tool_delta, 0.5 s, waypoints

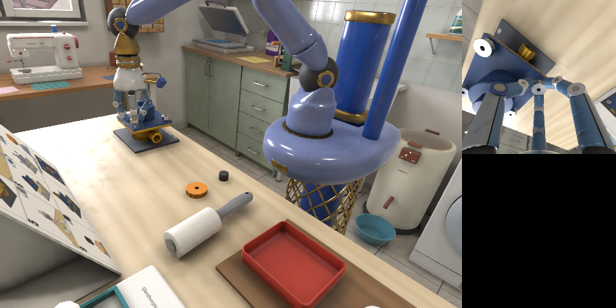R -261 316 760, 0 100 0, -66 0 -75, 19, tips 0 -17 146, 15 8 146, -16 9 146. Base. Camera 410, 3 48 88, 100 -6 0

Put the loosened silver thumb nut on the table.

R500499491500500500485t500511495i485492492m514491492 B500500500
